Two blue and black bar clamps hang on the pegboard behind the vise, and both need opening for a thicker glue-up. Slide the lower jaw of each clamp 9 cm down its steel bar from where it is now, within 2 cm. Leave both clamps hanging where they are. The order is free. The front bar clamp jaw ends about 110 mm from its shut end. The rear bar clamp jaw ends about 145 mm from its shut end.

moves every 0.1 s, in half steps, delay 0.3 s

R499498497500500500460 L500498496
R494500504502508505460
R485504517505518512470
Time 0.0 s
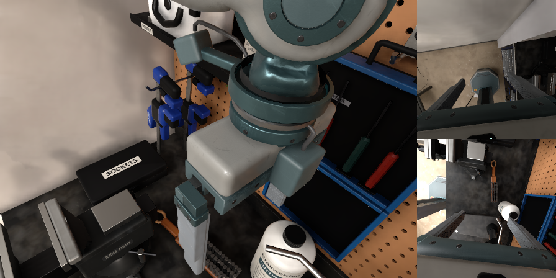C544 R513574287500600500578500563128e432486300 L331564279500600500578500563128e275505216

R474508534509534522500
R464512549511546531500
R457516557514556534500
R457516561515558537500
R458516564517560538500
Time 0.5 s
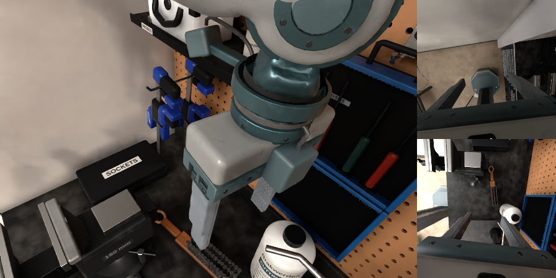C544 R510575291492600503585505552086e434487300 L331564279500600500578500563128e275505216

R460514565518558539500
R462516566519560537500
R465516568519558537500
R469516569521558538500
R471516570521558538500
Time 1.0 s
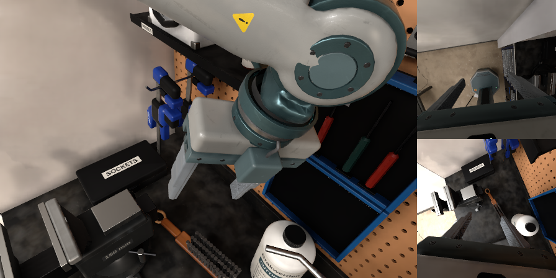C544 R502579305471593522596526514086e441489300 L331564279500600500578500563128e275505216

R476518569524558537500
R479520568524558537500
R483520568526558536500
R485520569526556536500
R488522568528556537500
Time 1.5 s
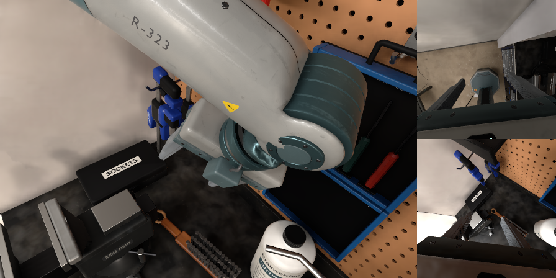C544 R496583321463578550584551481086e447489299 L331564279500600500578500563128e275505216

R493524566531554536500
R497526566533554537500
R503528564535552536500
R507530564537550537500
R511532562540546536500
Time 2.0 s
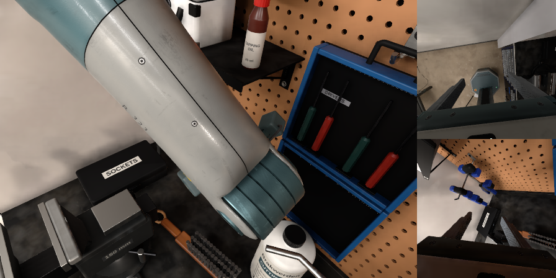C544 R493589336472556578554576465086e455489297 L331564279500600500578500563128e275505216

R518534565543542538500e614572489
R523538568547536540500e619596491
R529538571548528538500e604616504
R531536570545518534500e587624506
R527528561537510528500e576610496
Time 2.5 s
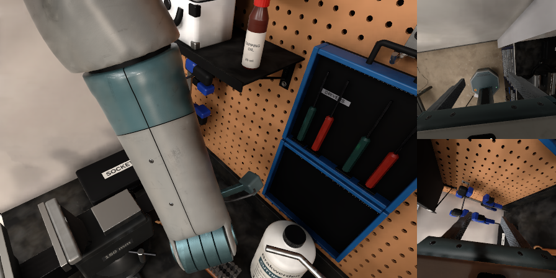C544 R495596351491525596519596477086e472497295 L331564279500600500578500563128e275505216

R523520548529504522500e561586491
R514510530518500514500
hold
R501498503504500502500
hold
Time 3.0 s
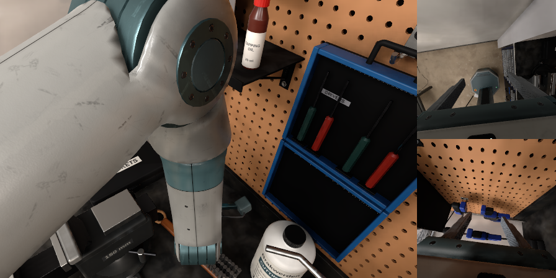C544 R501603365499496600495600504086e491520295 L331564279500600500578500563128e274505216

hold
hold
hold
hold
R501496494
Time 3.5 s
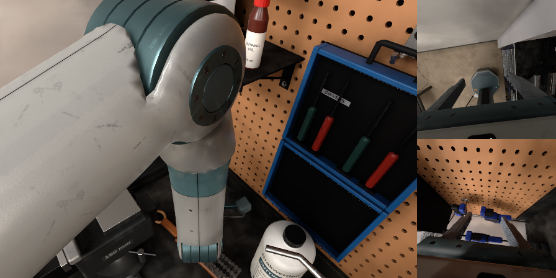C544 R502603366499493600493600507086e493523294 L331564279500600500578500563128e274505216

R499494493
hold
hold
hold
R503496520
R507496544501498498500
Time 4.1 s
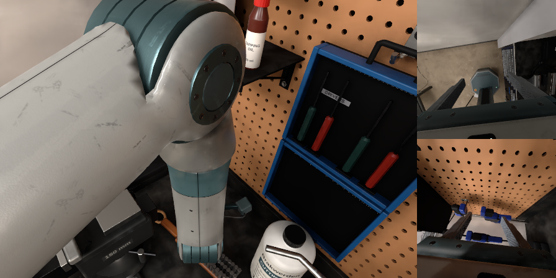C544 R502603366499493600493600507086e493523294 L331564279500600500578500563128e274505216

R506496559
R504496563
R501494555
R499492546
R499492533
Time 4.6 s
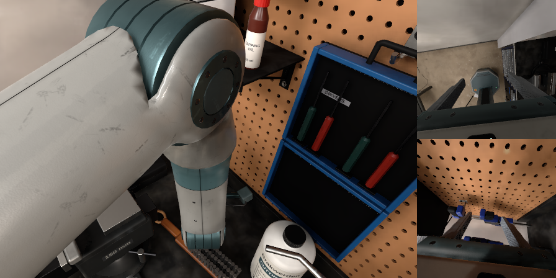C544 R503603373498493600494600507086e493524294 L331564279500600500578500563128e274505216

R498494521
R499496511
hold
hold
hold
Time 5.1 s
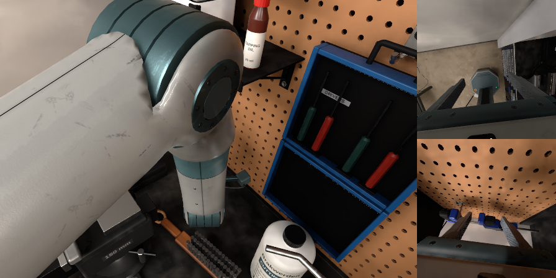C544 R503602382498493600494600507086e493525295 L331564279500600500578500563128e274505216

R500498496500500500460
R499500497500500500460
R499508497500500500460
R499520497500500500460
R499544497498500499490
R499572497495500497490
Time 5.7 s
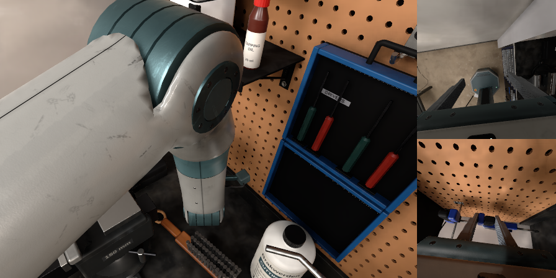C544 R503603383498493600494600507048e493525295 L331564279500600500578500563128e274505216

R500588496494500495490
R501592494
R502586492494500495500
R502576492
R502558492495500497500
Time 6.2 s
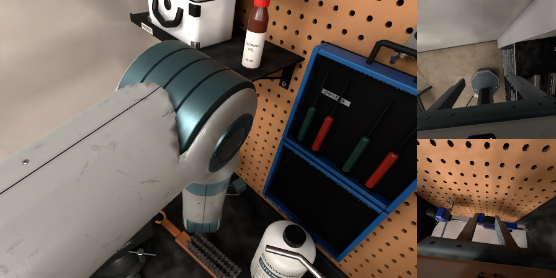C544 R502612384498493600494600507047e497534294 L331564279500600500578500563128e275505216

R502544492e526546475 L499498497
R502528492
hold
hold
hold
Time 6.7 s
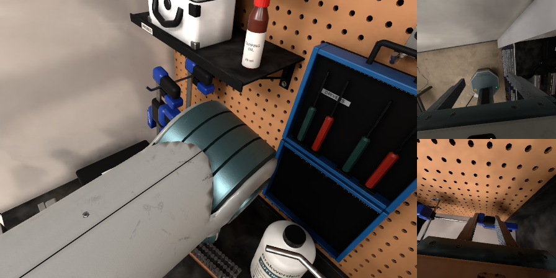C544 R502624384498494600496600506047e504547289 L331564279500600500578500563128e275505216

hold
R503502490496500498539
R504496484
R509484473
R514478455
R518474426494502495500
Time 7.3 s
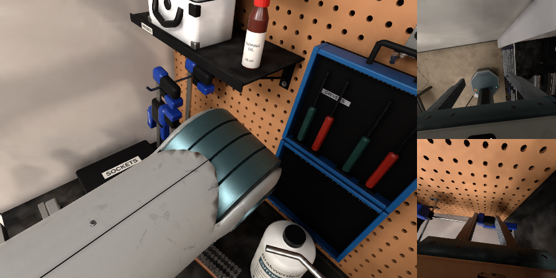C544 R502626383498496600496600504066e505548288 L331564279500600500578500563128e275505216

R511464404489504487500
R493456395480508478500
R473452394474512468540
R454448402466514460540e412380531
R441446409463514454536e398378528
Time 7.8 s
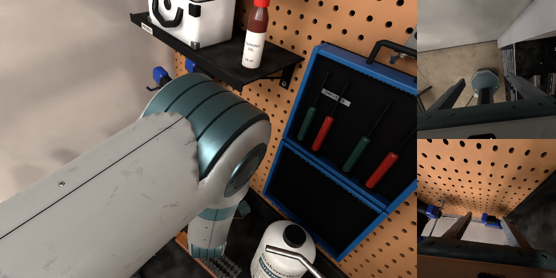C544 R505622372499500600499600500086e500538292 L331564279500600500578500563128e274505216

R433446425460514450500e384378524
R430448439459514448500
R431452460460514446500
R435456478460516446500
R439460500461516444500e304418514
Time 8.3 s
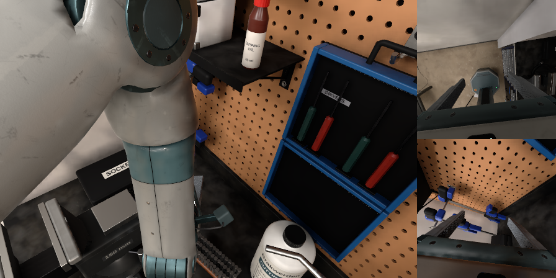C544 R496612353511522597525594475128e481513299 L331564279500600500578500563128e274505216

R445460519461516444500e283430503
R452460536460516446500e267444490
R457454548459516449500e256462476
R460450556458516454500e258482463
R464446558459516457500e269508455
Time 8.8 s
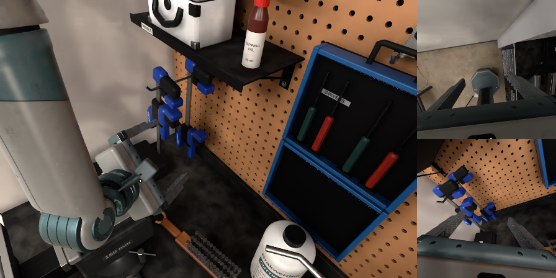C544 R483603350535540585553566447128e444493303 L331564279500600500578500563128e275505216

R470448550465512464500e304528458
R476452542472510472500
R484460530481508481500
R489470521487504486500
R495482511493502492500
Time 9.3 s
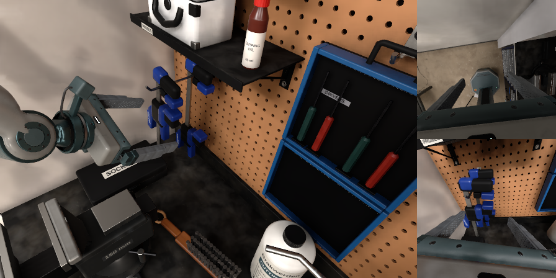C544 R475593361558547567563526427128e396489296 L331564279500600500578500563128e275505216

hold
R499494497
hold
hold
hold
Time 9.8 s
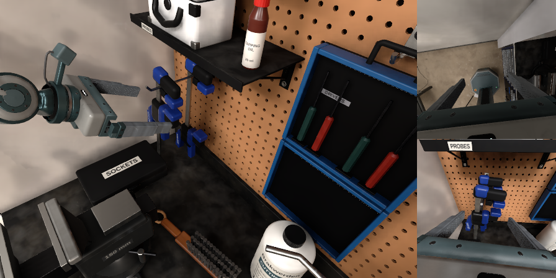C544 R473588366565547560562512423128e380495293 L331564279500600500578500563128e275504216

R511510510502502501500
R523522525
R533532537
R538530540502502501500
R536526534
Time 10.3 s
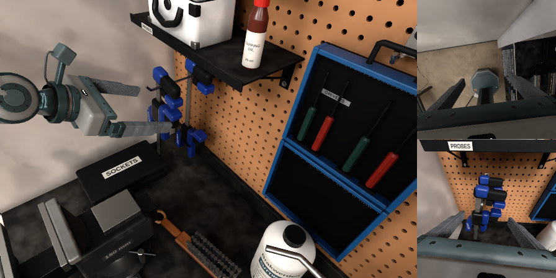C544 R474588367565547559562513422128e380495293 L331564279500600500578500563128e275504216

R531520527
R522514518
R515508510
R509502505
hold
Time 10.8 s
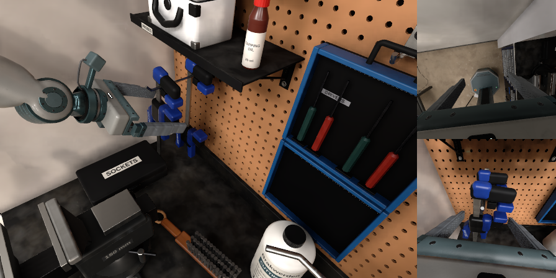C544 R481595375566547559560513421128e385503301 L331564279500600500578500563128e275504216

hold
hold
hold
R500498496500500500460
R499502497500500500460
R499510497500500500460
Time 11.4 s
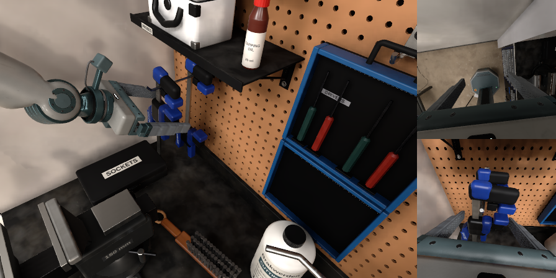C544 R483596377566547559561513422128e387505303 L331564279500600500578500563128e275504216

R496522498498500499490
R496544500496500498490e494542517
R495570502496500498490e492562525
R495584502496500498500e488576528
R495586502495498497500
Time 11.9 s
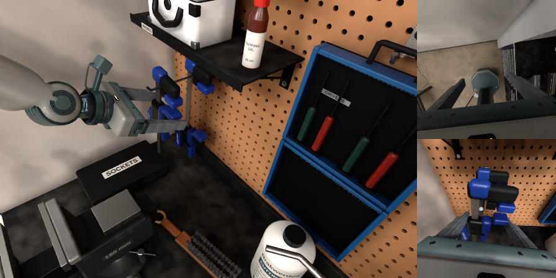C544 R483597377566546559561513422102e387506303 L331564279500600500578500563128e275504216

R496582500
R498572499495498497500
R499558497
R499544497
R499528497
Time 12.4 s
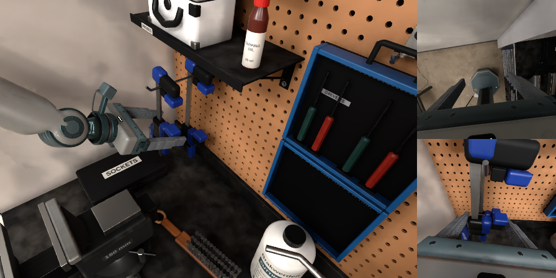C544 R482612377566546559561512422102e386519308 L331564279500600500578500563128e275505216

hold
hold
hold
hold
R496500494498500499527
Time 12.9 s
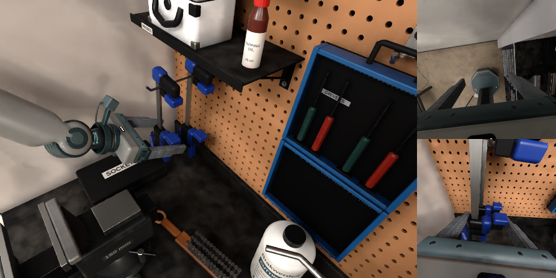C544 R482619378567547558561510422102e385526310 L331564279500600500578500563128e275505216

R493494487
R483482480498500499500e476488485
R469468468498500499500e467474476
R452456453497500501500e456456464
R442446439495498504500e457432453
R435440430495494511500e482398448
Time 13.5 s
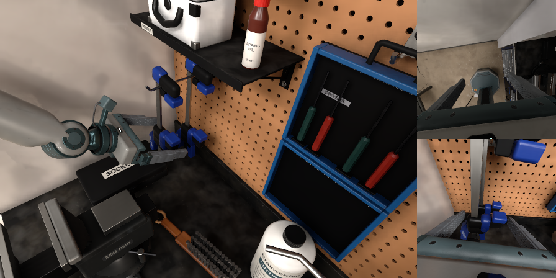C544 R480618376567547558561509422128e383526309 L331564280500600500578500563128e275505216

R436438427494492517500e509374444
R446444434495492518500e518382447
R457452444495494513500e512408450
R469464459495498509500e502440461
R477474470e495462470
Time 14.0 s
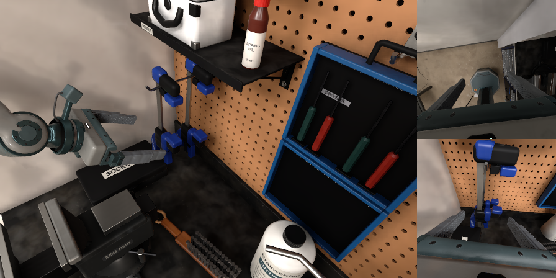C544 R467607363561553558563511423128e379507300 L331564279500600500578500563128e275504216

R487484482498500504500e495482484
hold
R500496496
hold
hold
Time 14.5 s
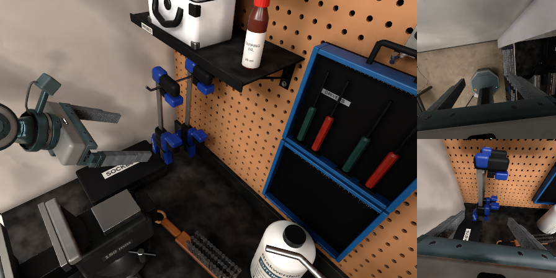C544 R461601356557558558564513424128e381493291 L331564279500600500578500563128e275505216

hold
hold
hold
hold
hold
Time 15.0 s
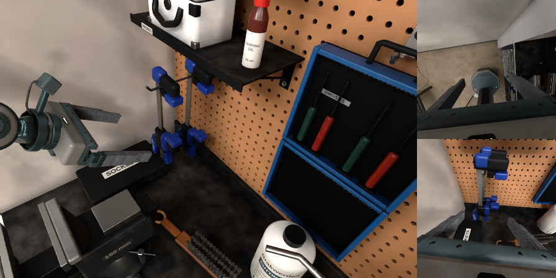C544 R462601356557558558564513424128e381492291 L331564279500600500578500563128e275505216

hold
hold
hold
hold
hold
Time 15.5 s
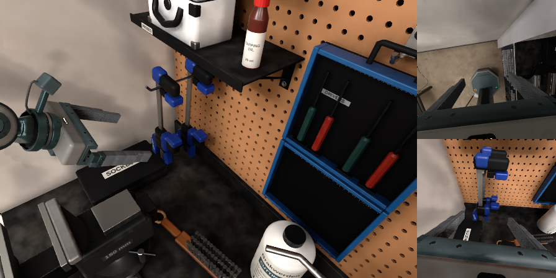C544 R462601356557558558564513424128e381492291 L331564279500600500578500563128e275505216

done
